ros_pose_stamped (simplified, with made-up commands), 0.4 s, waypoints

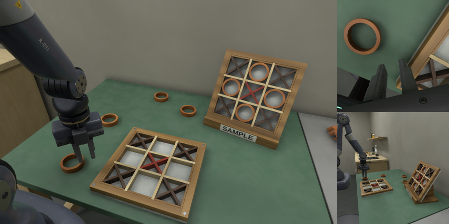R 320 29 71, -1 -1 -100, 71 -70 0, 22. Base. Camera -3 -308 506, 78 25 -57, 32 -95 2
pose: {position: {x: 0.3196, y: 0.0287, z: 0.0709}, orientation: {x: 0.922, y: 0.387, z: -0.004, w: 0.002}}
gripper: {position: 0.0217}
base: {forward: 0.0000, left: 0.0000, turn_left: 0.000}

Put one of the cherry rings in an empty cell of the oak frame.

pose: {position: {x: 0.3253, y: 0.0907, z: 0.0604}, orientation: {x: 0.922, y: 0.387, z: -0.003, w: -0.005}}
base: {forward: 0.0004, left: -0.0003, turn_left: 0.000}
